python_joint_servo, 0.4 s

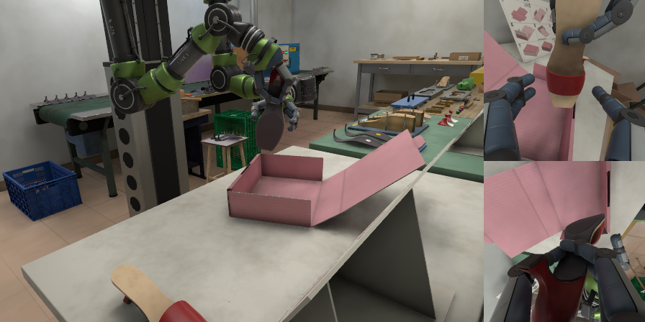R joints -15 -2 131 3 -73 -164, 500 -71 1070, 21 28 -94, -97 -7 -24, 0, tips 0 -7 141, 12 2 141, -12 13 145. L joints -5 -3 96 84 -104 23, 459 -36 1004, 34 -88 -32, -89 -42 21, 88, tips 0 52 146, 12 -53 147, -12 -52 147. Torso joints 714. Base. Camera 924 -817 1213, -56 76 -34, 81 58 -4
right.servo_j([-0.263, -0.042, 2.283, 0.050, -1.271, -2.867])
right.gripper.move(0.000)
right.move_thumb(0.000, -0.007, 0.141)
right.move_index(0.012, 0.002, 0.141)
right.move_middle(-0.012, 0.013, 0.145)
left.servo_j([-0.081, -0.045, 1.669, 1.471, -1.807, 0.398])
left.gripper.move(0.088)
left.move_thumb(0.000, 0.052, 0.146)
left.move_index(0.012, -0.053, 0.147)
left.move_middle(-0.012, -0.052, 0.147)
torso.move(0.714)
base.move(0.000, 0.000, 0.000)

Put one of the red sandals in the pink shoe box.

right.servo_j([-0.263, -0.041, 2.284, 0.050, -1.273, -2.867])
right.move_thumb(0.000, 0.003, 0.135)
right.move_index(0.012, 0.002, 0.140)
right.move_middle(-0.012, 0.001, 0.140)
left.servo_j([-0.138, -0.015, 1.607, 1.469, -1.746, 0.366])
left.gripper.move(0.091)
left.move_thumb(0.000, 0.054, 0.146)
left.move_index(0.012, -0.054, 0.147)
left.move_middle(-0.012, -0.053, 0.147)
